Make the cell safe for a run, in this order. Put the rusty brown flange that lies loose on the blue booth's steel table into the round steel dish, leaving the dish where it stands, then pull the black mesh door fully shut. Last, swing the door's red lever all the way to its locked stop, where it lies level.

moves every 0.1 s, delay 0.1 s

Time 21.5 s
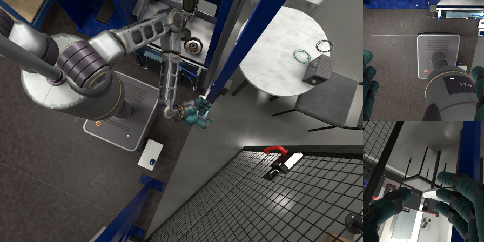C583 R549819300576564506473523594054t500458732i537540734m500540735r463540734e492726398 L363708434501600499592499461202t500620732i537383735m500383735r463383735e283560387

R547488452504508483500
R549486454504507484500
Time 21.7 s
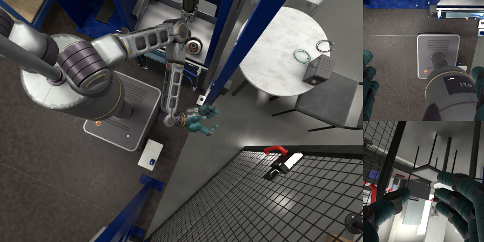C583 R559817289584554505481522596054t500457732i537540734m500540735r463540734e498730388 L363708434501600499592499461202t500620732i537383735m500383735r463383735e283560387

R551485456504507484500
R552484458503507485500
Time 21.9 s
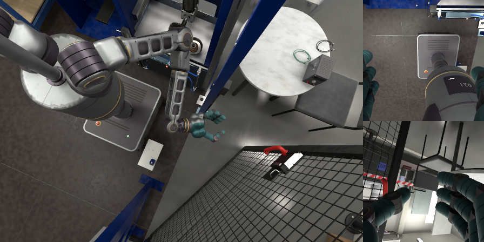C583 R569814280590544502487521597054t500457732i537540734m500540735r463540734e504732378 L363708434501600499592499461202t500620732i537383735m500383735r463383735e283560387

R554483461503507487500
R555482463503507488500
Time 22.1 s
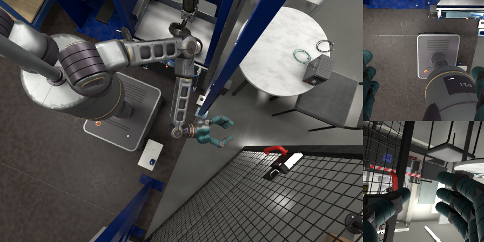C583 R580811271594534500493519598054t500457732i537540734m500540735r463540734e509732370 L364708434501600499592499461202t500620732i537383735m500383735r463383735e283560387

R556481465503507489500t500499500i500501500r500501500
R553482468503506490500
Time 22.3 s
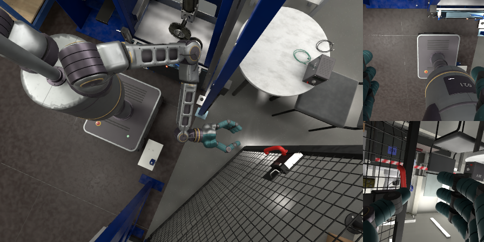C583 R591807264597525497499517598054t500457732i537540734m500540735r463540734e513731362 L364708434500600499592499461202t500620732i537383735m500383735r463383735e283560387

R548483473502505492500
R535487481501504495500
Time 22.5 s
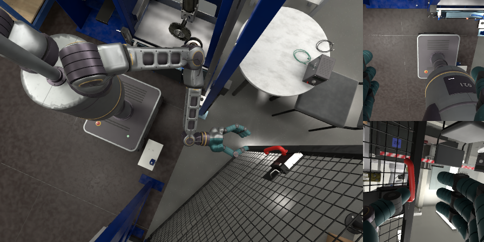C583 R602803257598518494503515599055t500457732i537540734m500540735r463541734e517729356 L364708434500600499592499460202t500620732i537383735m500383735r463383735e283560387

R523491488501503497500
R510495494
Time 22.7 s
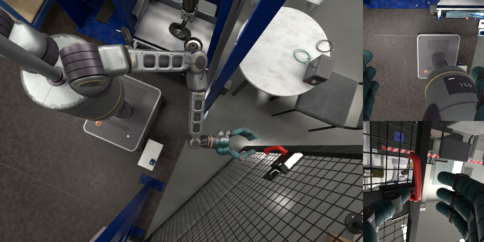C583 R611800252599513493506514599055t500457732i537541734m500540735r463541734e519728351 L364708434500600500592499461202t500620732i537383735m500383735r463383735e283560387

hold
hold
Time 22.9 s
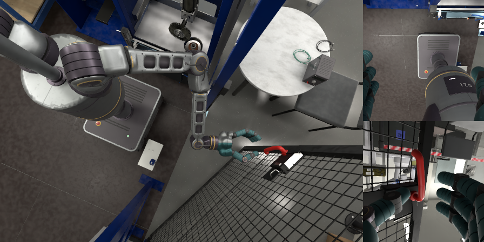C583 R613799250599512491507513599055t500457732i537541734m500540735r463541734e520727349 L364708434500600500592500461202t500620732i537383735m500383735r463383735e283560387

hold
hold
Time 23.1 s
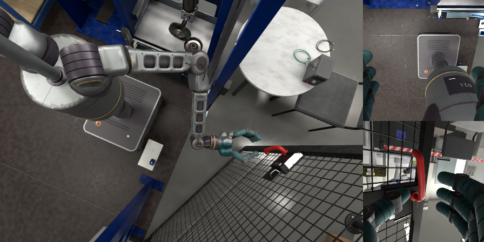C583 R613799251599513491507513599055t500457732i537541734m500540735r463541734e520726350 L364708434500600500592500461202t500620732i537383735m500383735r463383735e284560387

hold
hold
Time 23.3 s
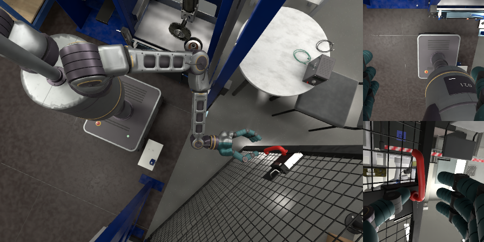C583 R613799251599513491508513599055t500457732i537541734m500540735r463541734e520726350 L364708434500600500592500460202t500620732i537383735m500383735r463383735e284560387

R499500501
hold
hold
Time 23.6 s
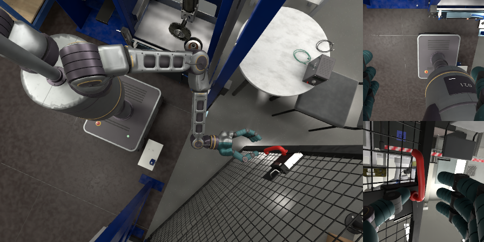C583 R613799251599513491508513599055t500457732i537541734m500540735r463541734e520726350 L364708434500600500592500461202t500620732i537383735m500383735r463383735e284560387

hold
R504500499
R510500497t500502500i500498500m500499500r500498500
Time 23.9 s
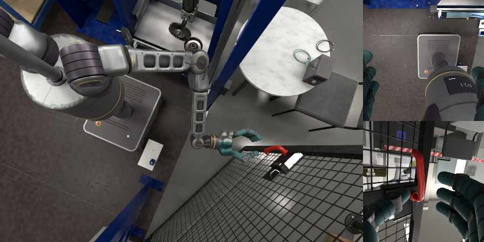C583 R613799251599513491508513599055t500457732i537541734m500540735r463541734e520726351 L364708434500600500592500461202t500620732i537383735m500383735r463383735e284560387

R521501495i500499500m500498500r500499500
R529502493500501499500i500498500m500497500r500498500
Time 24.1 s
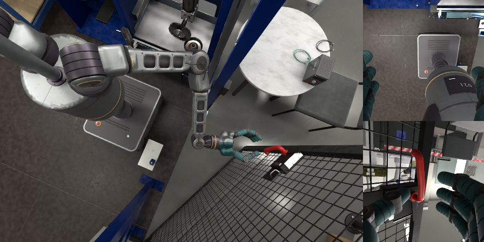C583 R615799251599513491508513599055t500457732i537540734m500540735r463541734e521726350 L364708434500600500592500461202t500620732i537383735m500383735r463383735e284560387

R534502493t500502500r500499500
R534502493501501500500t500507498i500496499m500496499r500496499e504498487
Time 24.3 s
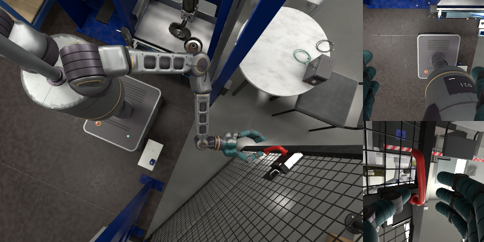C583 R621799249599512491508513599052t500458732i537539734m500539735r463540734e521726347 L364708434500600500592500461202t500620732i537383735m500383735r463383735e283560387

R532502494t500504500i500496500m500496500r500496500
R530503495t500504501i500496501m500495500
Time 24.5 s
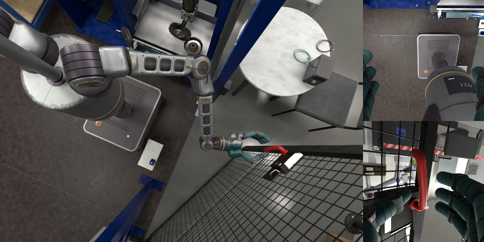C583 R629800248599511491508513599048t500460731i537538734m500537735r463538734e522726343 L364708434500600500592500461202t500620732i537383735m500383735r463383735e283560387

R527503497t500503501i500496501m500496500r500497501
R524502497t500504500i500495500m500496500r500496500
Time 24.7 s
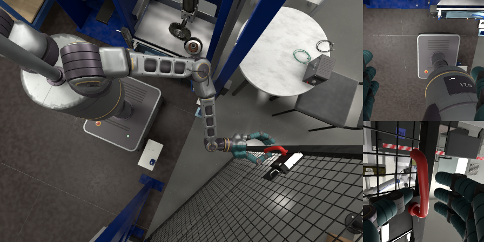C583 R635800247599511491508512599043t500463731i537535735m500534735r463536734e523726340 L364708434500600500592500460202t500620732i537383735m500383735r463383735e284560387

R517502498t500503500r500495500
R510501499t500503499i500498499r500499499
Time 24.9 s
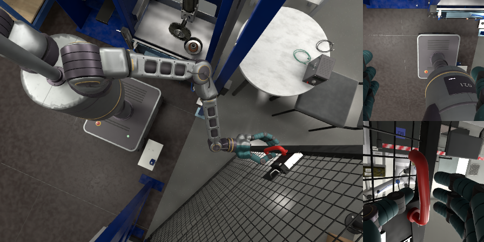C583 R641801246599511491508512599038t500465732i537533735m500532734r463534734e523726337 L364708434500600500592500461202t500620732i537383735m500383735r463383735e284560387

R503501499t500501500i500499500r500499500
Rr500499500
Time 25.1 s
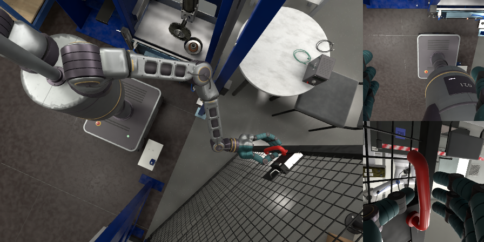C583 R643801246599511490508512599035t500466732i537531734m500530735r463531734e524725336 L364708434500600500592500461202t500620732i537383735m500383735r463383735e284560387

hold
Rt500502500i500497500m500497500
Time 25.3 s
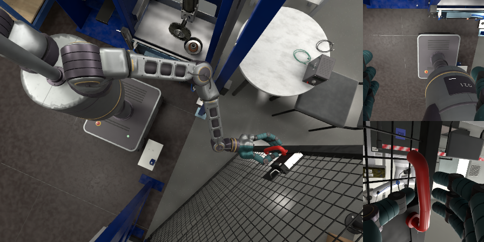C583 R644801246599511490508512599035t500467731i537531735m500530735r463531734e524725336 L364708434500600500592500461202t500620732i537383735m500383735r463383735e284560387

Rt500507500i500492500m500492500r500494500
Rt500511500i500488500m500488500r500489500
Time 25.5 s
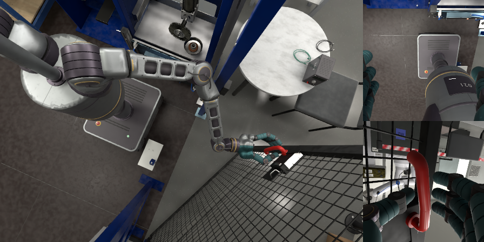C583 R644801246599512490508512599035t500467732i537531735m500530735r463531734e524725336 L364708434500600500592500461202t500620732i537383735m500383735r463383735e284560387

Rt500510500i500495500m500495500r500489500
Rt500504500i500495500m500495500r500496500
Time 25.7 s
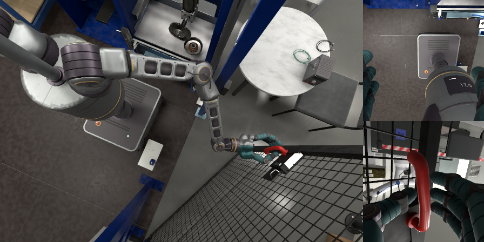C583 R644801246599512490508512599022t500472732i537523735m500523735r463525734e524725336 L364708434500600500592500461202t500620732i537383735m500383735r463383735e284560387

Rt500499500i500499500m500499500r500501500
Rt500503499i500496499m500496499r500499500
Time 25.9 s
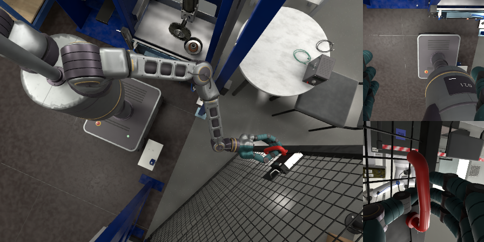C583 R644801246599512490508512599014t500477732i537520735m500520735r463520734e524725336 L364708434500600500592500461202t500620732i537383735m500383735r463383735e284560387

Rt500502500i500498500m500499500
Rt500502499i500498499m500498499r500499499
Rt500507498i500496499m500496499r500497499
Rt500500501i500499500m500499500r500501500
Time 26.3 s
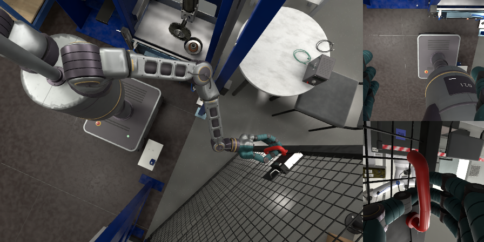C583 R644801246599512490508512599011t500478731i537518734m500518734r463520734e524725336 L364708434500600500592500461202t500620732i537383735m500383735r463383735e284560387

Rt500503499i500498500m500499500r500499500
Rt500498501i500502501m500502501r500500501
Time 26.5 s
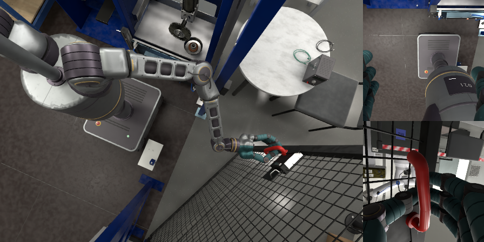C583 R644801246599512490508512599007t500481731i537517734m500517734r463519734e524725336 L364708434500600500592500461202t500620732i537383735m500383735r463383735e284560387

Rr500499501
Rt500498501
hold
R497500501
R493500505
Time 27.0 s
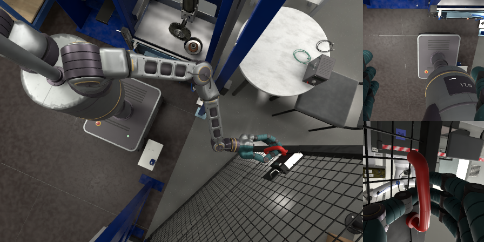C583 R644801246599512490508512599009t500480731i537518735m500517735r463518735e524725336 L364708434500600500592500461202t500620732i537383735m500383735r463383735e284560387

R485500511499500500500
R476499518
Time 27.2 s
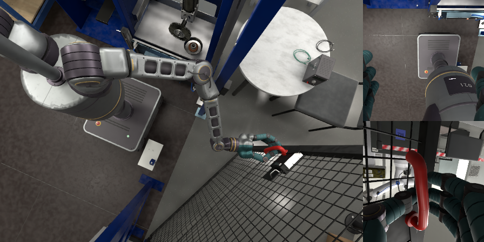C583 R642801247599512490508512599010t500478732i537518735m500517735r463518735e524725337 L364708434500600500592500461202t500620732i537383735m500383735r463383735e284560387

R467500527499499500500
R458500534500499501500t500505499
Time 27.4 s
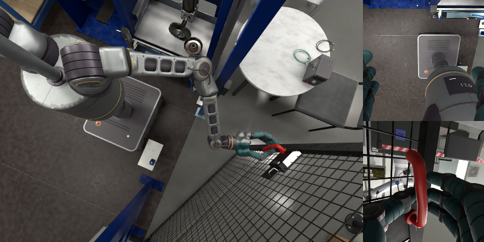C583 R637801251599513490508513599013t500476733i537518735m500517735r463518735e523724342 L364708434500600500592500461202t500620732i537383735m500383735r463383735e284559387

R453500538e486501545
R452500539500499500500t500506498
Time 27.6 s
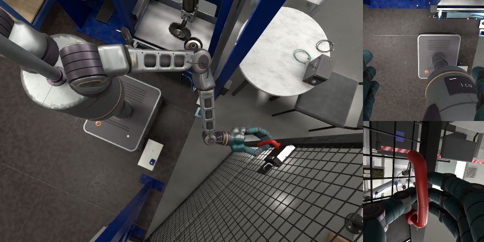C583 R629801258599514491508513599013t500476733i537518735m500518735r463518735e522723350 L364708434500600500592500461202t500620732i537383735m500383735r463383735e284559387

R452501538499498499500
R452501536499498499500
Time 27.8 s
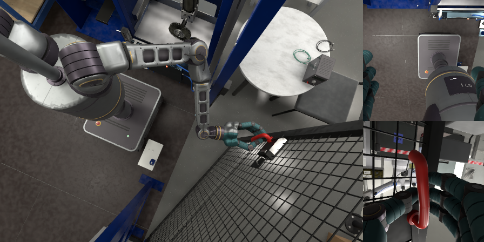C583 R619801266598515491507514599011t500479732i537518735m500518735r463518735e519723360 L364708434500600500592500460202t500620732i537383735m500383735r463383735e284559387

R451501535
R451501534500498499500t500499500
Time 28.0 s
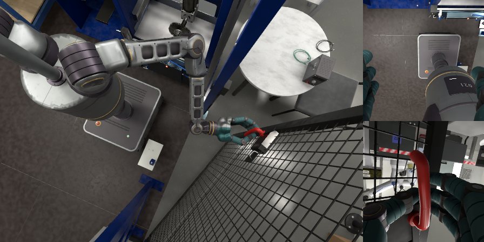C583 R609801273598516491507515599009t500481731i537518735m500518735r463518735e516722368 L364708434500600500592500461202t500620732i537383735m500383735r463383735e284559387

R450501533500498499500
R449501532500498500500
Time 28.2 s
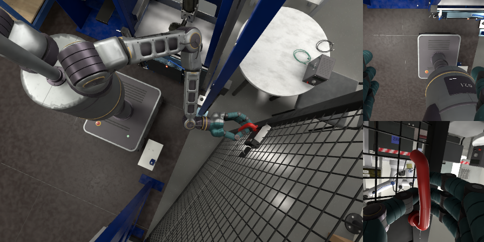C583 R599801280598516492506515599009t500481731i537518735m500518735r463518735e512722375 L364708434500600500592500461202t500620732i537383735m500383735r463383735e284559387

R448501531
R448501530500498499500
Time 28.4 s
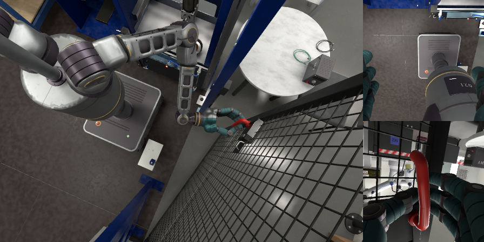C583 R589801287598517492505515599010t500479732i537518735m500518735r463518735e508722382 L364708434500600500592500461202t500620732i537383735m500383735r463383735e284559387

R447501529499497499500t500500501
R446501528
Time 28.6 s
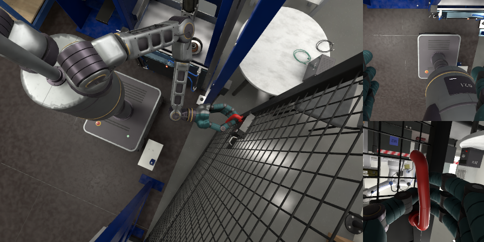C583 R578801293598518493505515599010t500479732i537518735m500518735r463518735e504722388 L364708434500600500592500461202t500620732i537383735m500383735r463383735e284559387

R445502526500498500500
R445502525500498500500
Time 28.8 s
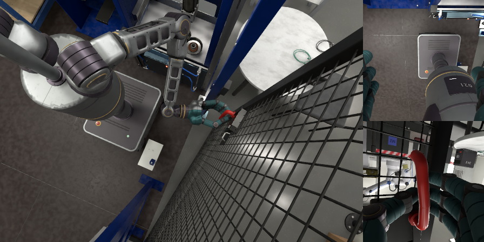C583 R567801299598518494504516599011t500479733i537518735m500518735r463518735e499722393 L364708434500600500592500461202t500620732i537383735m500383735r463383735e284559387

R448501523t500501499e479507515
R451501521e481508512
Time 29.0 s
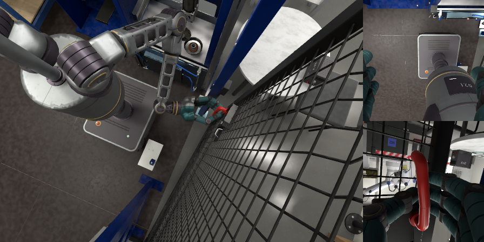C583 R557801304598519494503516599011t500479733i537518735m500518735r463518735e494723398 L363708434500600500592500461202t500620732i537383735m500383735r463383735e284559387

R458501517500498499500e484508509
R463502514500498500500
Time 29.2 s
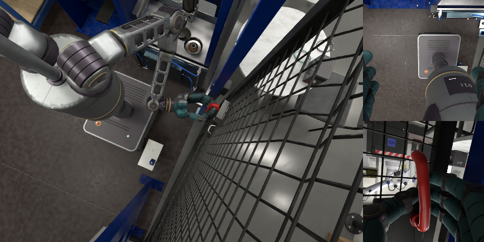C583 R547801309598519494503516599010t500480732i537518735m500518735r463518735e491723401 L363708434500600500592500460202t500620732i537383735m500383735r463383735e284560387

R469501510
R473502509
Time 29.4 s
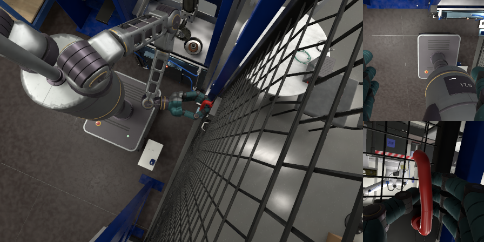C583 R540801312598520495502516599010t500480732i537518735m500518735r463518735e488724403 L363708434500600500592500461202t500620732i537383735m500383735r463383735e284560387

R478502507
R482501506500499499500
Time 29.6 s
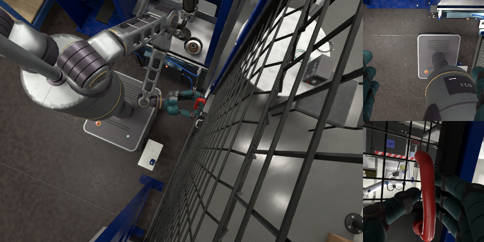C583 R534801314598520495501516599010t500480732i537518735m500518735r463519734e485725404 L363708434500600500592500461202t500620732i537383735m500383735r463383735e284560387

R486500504500499500500
R487501504
